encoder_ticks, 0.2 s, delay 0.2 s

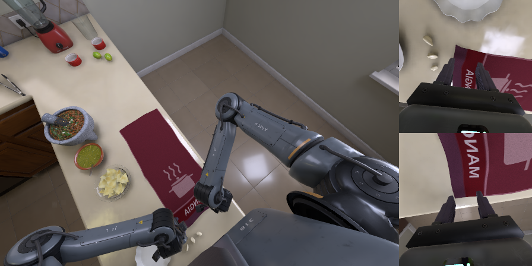R joints 65 8 -126 126 -72 -43 -62, 132 -76 62, 0 0 -100, 100 1 0, 50. L joints 61 25 -125 131 -70 -50 106, 130 139 62, 0 0 -100, 100 0 0, 50. Torso joints 727. Base. Camera 205 -33 839, 29 -21 -93, -59 -81 0
2787,2141,615,3476,1229,1561,1344,50,2746,2331,627,3539,1248,1479,3250,50,727,0,0,2048

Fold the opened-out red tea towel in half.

2755,2144,595,3411,1291,1545,1252,50,2707,2343,616,3480,1326,1457,3161,50,727,0,0,2048
